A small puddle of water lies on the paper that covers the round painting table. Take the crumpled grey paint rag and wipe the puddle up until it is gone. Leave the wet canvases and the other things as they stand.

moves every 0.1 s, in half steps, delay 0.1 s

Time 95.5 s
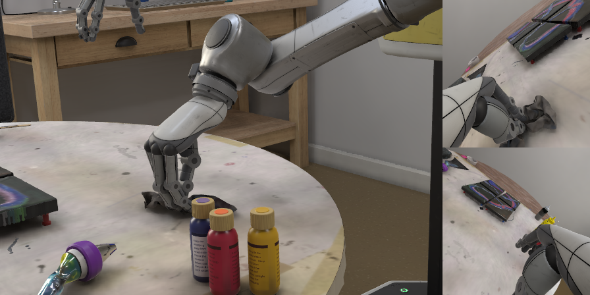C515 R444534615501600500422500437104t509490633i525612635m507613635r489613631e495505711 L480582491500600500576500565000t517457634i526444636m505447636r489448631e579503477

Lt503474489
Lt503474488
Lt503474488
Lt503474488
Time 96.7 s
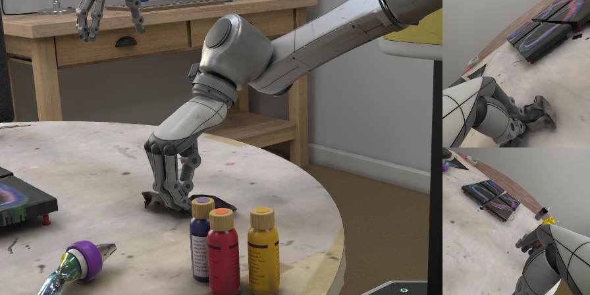C515 R444534615501600500422500437104t509490633i525612635m507613635r489613631e495505711 L480582491500600500576500565000t517457634i526444636m505447636r489448631e579503477

Lt503474489
Lt503474488
Lt503474488
Lt503474488
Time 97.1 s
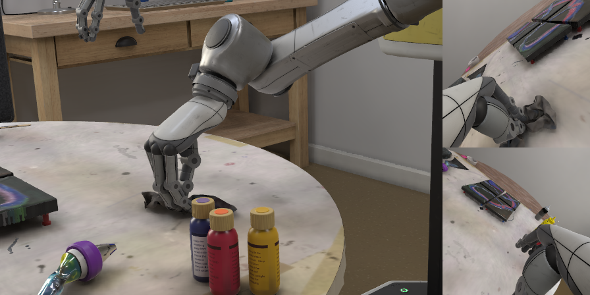C515 R444534615501600500422500437104t509490633i525612635m507613635r489613631e495505711 L480582491500600500576500565000t517457634i526444636m505447636r489448631e579503477

Lt503474489
Lt503474489
Lt503474489
Lt503474489
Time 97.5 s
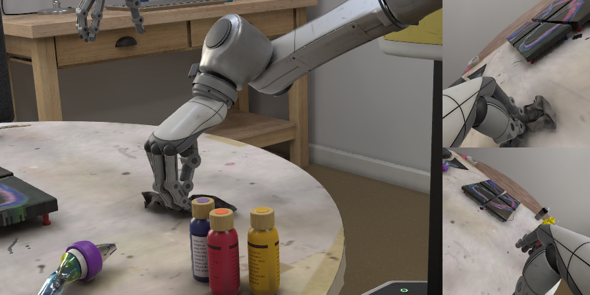C515 R444534615501600500422500437104t509490633i525612635m507613635r489613631e495505711 L480582491500600500576500565000t517457634i526444636m505447636r489448631e579503477

Lt503474488
Lt503474488
Lt503474488
Lt503474489
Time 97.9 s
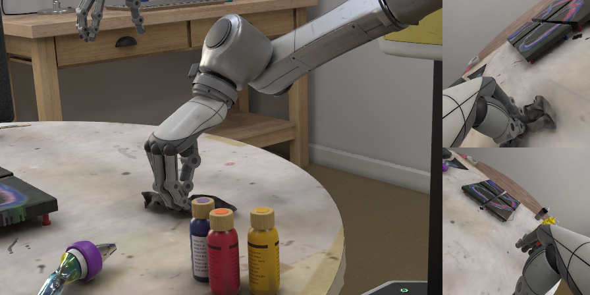C515 R444534615501600500422500437104t509490633i525612635m507613635r489613631e495505711 L480582491500600500576500565000t517457634i526444636m505447636r489448631e579503477

Lt503474489
Lt503474489
Lt503474488
Lt503474488
